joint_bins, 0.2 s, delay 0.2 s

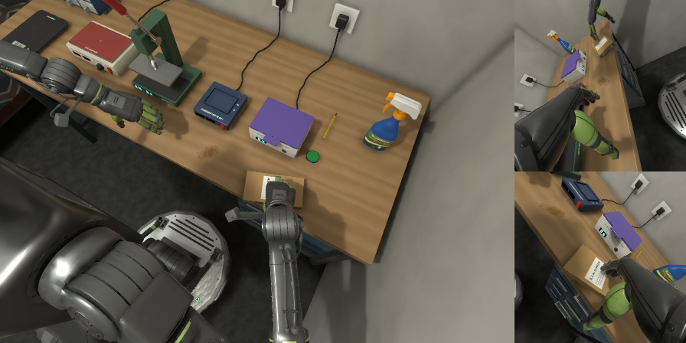R joints -33 65 15 132 55 -56 11, 328 -322 835, -4 -1 -100, 93 38 -4, 96, tips 15 -12 123, 21 106 124, 4 106 125, -13 107 122, -28 103 103. L joints 97 62 -120 133 -113 34 -173, 339 135 880, 6 2 -100, -34 94 0, 96, tips 15 12 123, 21 -106 124, 4 -107 125, -13 -107 122, -28 -104 102. Torso joints 410. Camera 143 -374 1545, 33 18 -93, 48 -88 0

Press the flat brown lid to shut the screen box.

129 127 125 128 126 129 128 255 128 128 128 128 128 128 128 128 128 128 128 128 128 128 128 128 128 128 128 128 128 128 255 128 128 128 128 128 128 128 128 128 128 128 128 128 128 128 128
